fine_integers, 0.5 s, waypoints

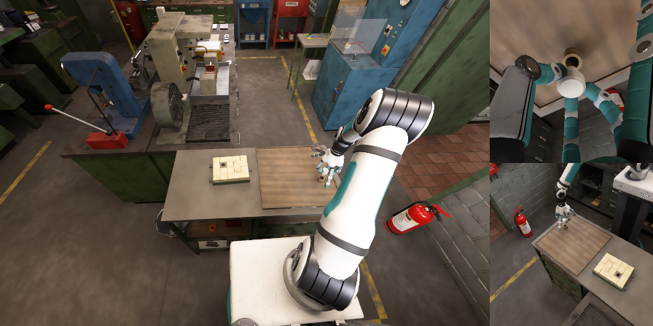R 534 -280 110, 0 0 -100, 5 -100 0, 28, tips 0 -22 146, 100 -33 140, 13 18 146, -13 17 146, -91 -30 145. Base. Camera 17 179 894, 60 -4 -80, -7 -100 0
53449,-28041,10985,31372,728,77,2782,0,-2226,14588,9956,-3256,14019,1287,1776,14649,-1278,1733,14618,-9056,-2980,14490,0,0,0

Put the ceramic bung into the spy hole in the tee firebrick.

57728,-8755,12372,31376,725,49,1309,0,-693,13769,10015,-3264,14006,396,571,13856,-436,603,13917,-9043,-2988,14497,-14,-4,5
